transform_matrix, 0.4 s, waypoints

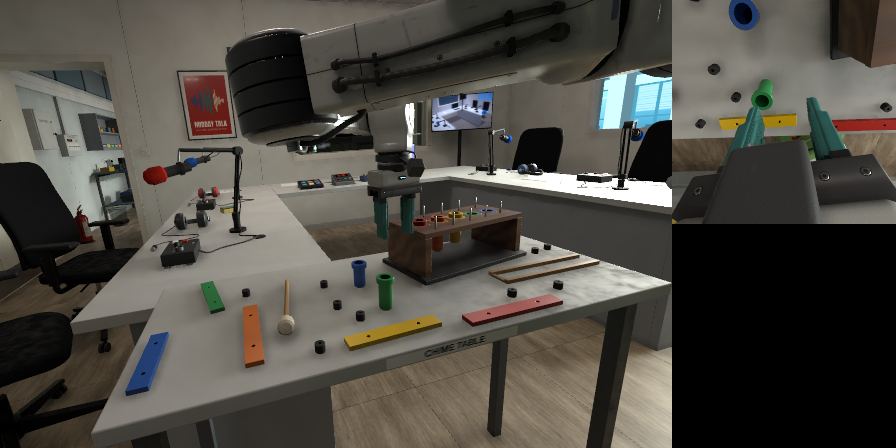R 731 -51 156, 0 0 -100, -22 -98 0, 50. Base. Camera 297 429 340, 77 -59 -25, -62 -78 -6
matrix: 0.976 -0.216 0.000 0.731 -0.216 -0.976 -0.005 -0.051 0.001 0.005 -1.000 0.156; gripper: 0.050
base: 0.000 0.000 0.000

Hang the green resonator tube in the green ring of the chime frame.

matrix: 0.976 -0.216 -0.002 0.721 -0.216 -0.976 -0.001 -0.008 -0.002 0.002 -1.000 0.110
